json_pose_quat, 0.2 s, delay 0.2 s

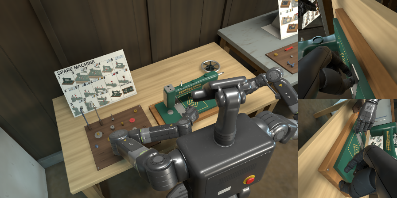R 364 -364 108, 50 3 -86, -5 100 1, 10, tips 15 29 124, 15 64 125, 6 43 75, -10 40 66, -22 39 59. L 405 -70 53, 82 5 -57, -6 100 0, 0, tips 15 -38 124, 16 -56 125, 7 -44 74, -10 -40 66, -21 -39 59. Base. Camera -245 318 1036, 64 -18 -75, -36 -93 -8
{"right": {"position": [0.364, -0.364, 0.108], "rotation": [0.260, -0.023, 0.965, 0.009], "gripper": 0.010, "thumb": [0.015, 0.029, 0.124], "index": [0.015, 0.064, 0.125], "middle": [0.006, 0.043, 0.075], "ring": [-0.010, 0.040, 0.066], "little": [-0.022, 0.039, 0.059]}, "left": {"position": [0.405, -0.070, 0.053], "rotation": [0.462, -0.026, 0.886, 0.014], "gripper": 0.000, "thumb": [0.015, -0.038, 0.124], "index": [0.016, -0.056, 0.125], "middle": [0.007, -0.044, 0.074], "ring": [-0.010, -0.040, 0.066], "little": [-0.021, -0.039, 0.059]}, "base": [0.000, 0.000, 0.000]}

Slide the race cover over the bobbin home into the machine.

{"right": {"position": [0.364, -0.364, 0.107], "thumb": [0.015, 0.030, 0.124], "index": [0.015, 0.065, 0.126], "ring": [-0.010, 0.040, 0.065]}, "left": {"position": [0.409, -0.071, 0.052], "middle": [0.006, -0.044, 0.075], "ring": [-0.010, -0.040, 0.067]}}
